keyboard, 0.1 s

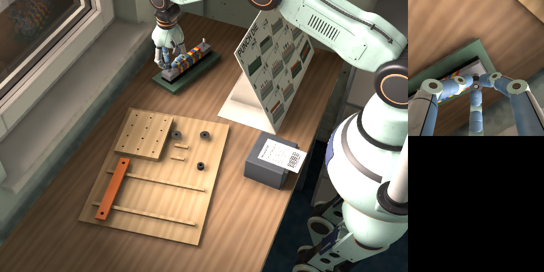R -96 1058 1225, 0 100 -1, -98 1 18, 14, tips 0 -14 146, 12 7 146, -15 9 146. Base. Camera 1149, 1 75 66, 100 -1 0

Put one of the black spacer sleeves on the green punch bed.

> f2 x14
